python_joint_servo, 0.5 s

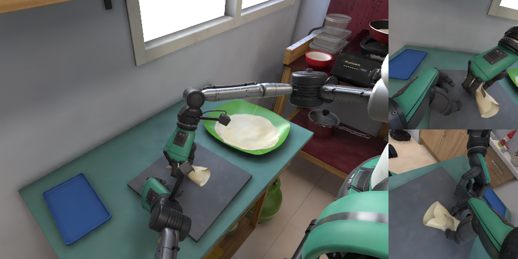R joints 80 15 -77 72 92 -74 -51, 507 52 30, 4 -16 -99, -23 96 -16, 34, tips 15 23 124, 24 72 125, 6 71 125, -10 40 65, -21 39 59. L joints 37 71 -54 125 30 -32 99, 485 139 43, 16 -69 -71, -97 -23 0, 24, tips 15 -19 125, 15 -74 125, 6 -43 74, -10 -40 66, -22 -39 60. Torso joints 230. Base. Camera 150 411 611, 51 -57 -65, -74 -67 0
right.servo_j([1.390, 0.254, -1.350, 1.255, 1.602, -1.283, -0.895])
right.gripper.move(0.034)
right.move_thumb(0.015, 0.023, 0.124)
right.move_index(0.024, 0.072, 0.125)
right.move_middle(0.006, 0.071, 0.125)
right.move_ring(-0.010, 0.040, 0.065)
right.move_little(-0.021, 0.039, 0.059)
left.servo_j([0.652, 1.239, -0.941, 2.186, 0.531, -0.564, 1.732])
left.gripper.move(0.024)
left.move_thumb(0.015, -0.019, 0.125)
left.move_index(0.015, -0.074, 0.125)
left.move_middle(0.006, -0.043, 0.074)
left.move_ring(-0.010, -0.040, 0.066)
left.move_little(-0.022, -0.039, 0.060)
torso.move(0.230)
base.move(0.000, 0.000, 0.000)

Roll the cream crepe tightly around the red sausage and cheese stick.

right.servo_j([1.391, 0.253, -1.350, 1.252, 1.603, -1.284, -0.897])
right.gripper.move(0.016)
right.move_thumb(0.015, 0.029, 0.123)
right.move_index(0.024, 0.068, 0.124)
right.move_middle(0.006, 0.068, 0.125)
right.move_ring(-0.010, 0.041, 0.060)
right.move_little(-0.021, 0.040, 0.055)
left.move_thumb(0.015, -0.019, 0.124)
left.move_middle(0.006, -0.043, 0.075)
left.move_ring(-0.010, -0.041, 0.066)
left.move_little(-0.021, -0.039, 0.060)
